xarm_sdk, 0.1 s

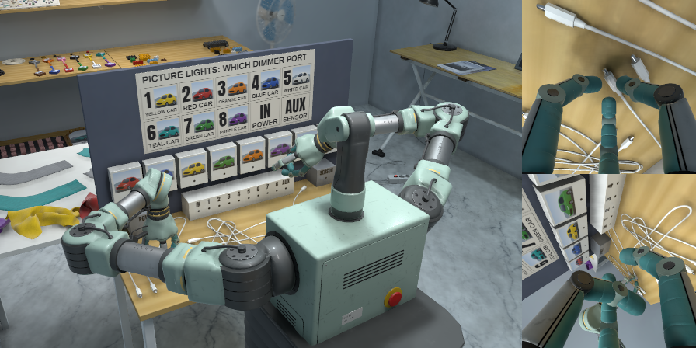R 510 -166 230, 64 44 -63, -76 37 -53, 33, tips 0 28 103, 19 11 147, -19 11 147. L 514 215 34, 0 0 -100, 66 75 0, 20, tips 0 18 147, 15 -9 146, -15 -9 146. Base. Camera -626 583 924, 76 -45 -47, -51 -86 0
right.set_servo_cartesian([510.0, -165.8, 229.6, -139.8, 35.0, -90.0])
right.set_gripper_position(195)
right.move_thumb(0.0, 28.2, 102.6)
right.move_index(19.2, 11.2, 146.8)
right.move_middle(-19.5, 11.1, 147.0)
left.set_servo_cartesian([514.0, 214.6, 33.5, 179.8, 0.1, 138.3])
left.set_gripper_position(117)
left.move_thumb(0.0, 17.9, 146.6)
left.move_index(15.2, -8.9, 146.1)
left.move_middle(-15.4, -9.0, 146.2)
base.move(0.0, 0.0, 0.0)

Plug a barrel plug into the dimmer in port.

right.set_servo_cartesian([510.2, -166.0, 229.5, -139.8, 35.0, -90.0])
right.set_gripper_position(196)
right.move_thumb(0.0, 28.2, 102.3)
right.move_index(19.5, 11.4, 147.0)
right.move_middle(-19.1, 11.1, 147.0)
left.set_servo_cartesian([513.8, 214.7, 31.3, 179.8, 0.1, 138.4])
left.move_index(15.5, -9.2, 146.2)
left.move_middle(-15.7, -9.3, 146.4)
